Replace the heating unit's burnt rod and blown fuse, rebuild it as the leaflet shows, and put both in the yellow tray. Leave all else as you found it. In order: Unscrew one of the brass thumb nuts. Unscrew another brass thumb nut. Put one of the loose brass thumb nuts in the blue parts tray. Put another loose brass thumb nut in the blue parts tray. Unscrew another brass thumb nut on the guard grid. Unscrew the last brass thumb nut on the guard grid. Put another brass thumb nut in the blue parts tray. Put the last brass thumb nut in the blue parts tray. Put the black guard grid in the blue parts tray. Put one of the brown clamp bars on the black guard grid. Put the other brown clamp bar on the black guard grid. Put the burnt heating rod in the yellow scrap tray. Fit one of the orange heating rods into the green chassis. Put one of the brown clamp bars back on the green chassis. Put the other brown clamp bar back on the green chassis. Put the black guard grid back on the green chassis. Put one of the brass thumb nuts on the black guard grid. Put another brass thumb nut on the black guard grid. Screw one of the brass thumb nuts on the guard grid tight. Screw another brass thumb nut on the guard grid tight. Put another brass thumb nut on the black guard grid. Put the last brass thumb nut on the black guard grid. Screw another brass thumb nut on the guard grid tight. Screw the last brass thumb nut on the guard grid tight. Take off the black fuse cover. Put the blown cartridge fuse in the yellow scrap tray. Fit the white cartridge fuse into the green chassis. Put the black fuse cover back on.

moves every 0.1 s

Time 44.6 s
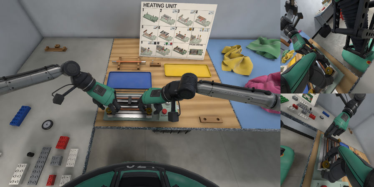C555 R511623314500600499409500541037t515520624i524572625m506573625r491540566l479539559e609561273 L466623316499600501409499541037t515479624i523427625m507427625r490460566l479461559e388554272 E500552

R500499501501554500500 L501500500499554500500
R500498501502556499500 L501499500500556501500
R500498501502556499500 L500500500500556501500e536496534
R499499501501556499500 L500500500499556501500
R499499500501556499500 L500499501500555501500
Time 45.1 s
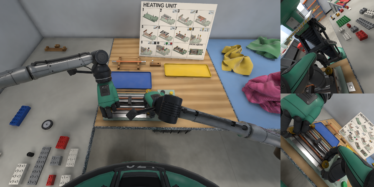C555 R511623314499600500478500598037t515520624i524572625m506573625r491540566l479539560e596582266 L466623316501600501478499597037t515479624i523427625m507427625r490460566l479461559e406555290 E500552

R499499500501556499500 L500500500500555501500e528492520
R499499499500549499500 L500499499500549502500e523482519
R499499498500528498500 L500499500500528502500
R500500498500509498500 L500499501500509501500
hold
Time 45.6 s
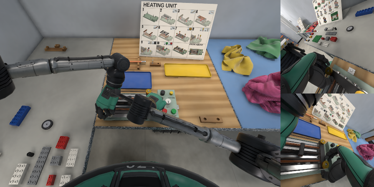C555 R510622314500600501553499585037t515520624i524572625m506573625r491540566l479539560e577593266 L467623316501600500552500586037t515479624i523427625m507427625r490460566l479461559e415550297 E500552

hold
R499500500500499500500t500503500i500497500m500497500 L499500499500499500500t500496500i500503500m500504500
R500500500500498500500t500508500i500491500m500491500 L499500499500498500500t500491500i500509500m500509500
R500499500500497500500t500501500i499500500m500499500 L500499499500498500500t500497500i500501500m500501500
R500499500t500511498i499495499m500495498r499500499l500500499 L501499500500497500500t501488497i499505499m500505498r500500498l500500499
